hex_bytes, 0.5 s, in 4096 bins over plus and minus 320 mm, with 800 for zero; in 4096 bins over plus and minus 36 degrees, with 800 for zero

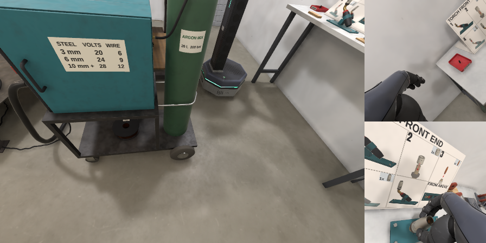R 1228 150 1357, 0 100 0, 90 1 -44, 19, tips 16 31 124, 23 65 125, 6 65 125, -10 43 56, -22 42 51. L 1029 -38 1858, 0 100 0, -100 0 4, 96, tips 15 12 123, 21 -106 124, 4 -106 125, -13 -107 122, -28 -104 102. Base. Camera 1193, 9 78 62, 99 -12 0

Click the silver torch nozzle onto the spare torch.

7FA7FC80B800800800B797F977982280984F80F8028578178008008008008008008008027FF800800800000800800800800800800800800800800800800800800800800800800
